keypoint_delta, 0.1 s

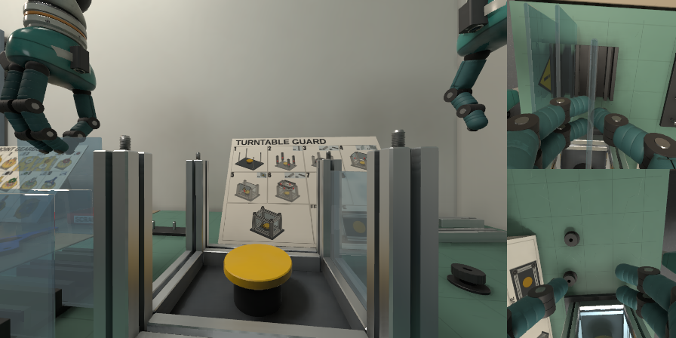R 303 -68 201, 1 100 -1, -10 0 -100, 43, tips 0 -30 145, 12 30 146, -12 30 147. L -281 -38 246, 1 100 1, 9 -1 100, 0, tips 0 8 145, 12 -8 146, -12 -8 146. Base. Head 6 0. Camera 172, 0 0 100, 100 0 0

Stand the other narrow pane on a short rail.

R500500500501500504500500495t500500500i500500500m500500500 L502462501498500504497500496t500475485i500519490m500521489 B500500500
